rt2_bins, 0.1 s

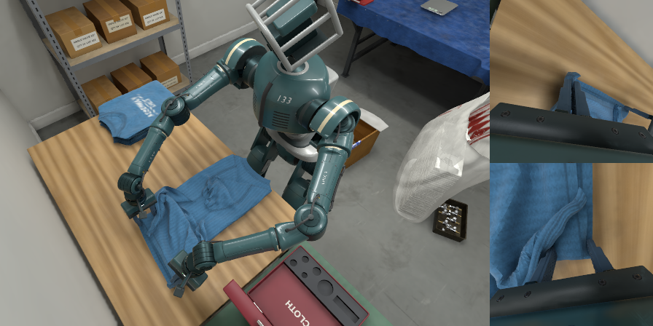R 627 -110 818, 5 8 -100, 100 0 5, 54. L 670 178 873, 43 -29 -85, 13 -91 38, 4. Base. Camera 696 541 1871, -39 -46 -80, -76 65 0

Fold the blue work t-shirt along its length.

0 128 128 128 128 128 128 130 125 131 127 127 130 127 240 128 128 128
